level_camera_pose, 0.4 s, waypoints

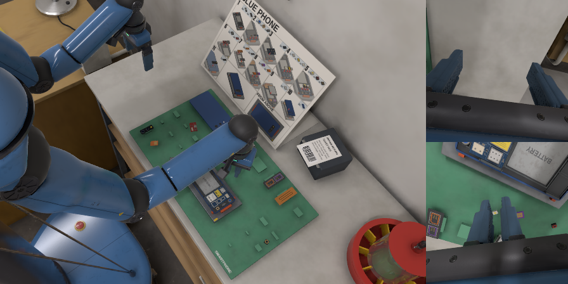R 118 1018 500, -1 100 -1, -95 0 33, 16. L -180 937 854, 1 100 1, -63 0 78, 94. Base. Camera 1069, 5 86 50, 100 -6 0
R530755375499600499405500533016 L455734464501600501437500578094 B500500500

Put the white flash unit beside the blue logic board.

R534758381500600500401500515016 L455734463
